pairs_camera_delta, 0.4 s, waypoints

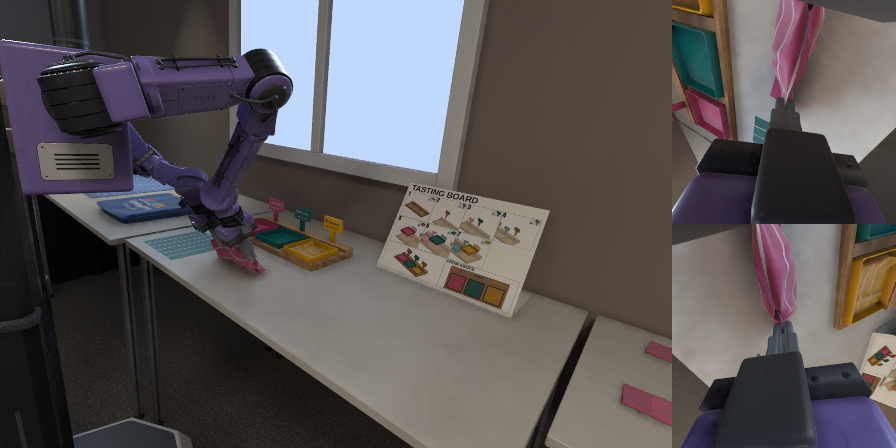R -244 88 1053, 23 78 58, 63 -57 52, 2. L -347 52 1138, 23 78 58, -63 57 -53, 2. Base. Camera 473, 8 -95 -29

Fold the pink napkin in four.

R: position x=-12 y=+15 z=-11 rotation rx=+3.4 ry=+1.1 rz=-2.7 grip=+1 | L: position x=-12 y=+15 z=-12 rotation rx=+3.9 ry=+1.2 rz=-2.7 grip=-2 | base forward=+0 left=+0 turn_left=+0.0
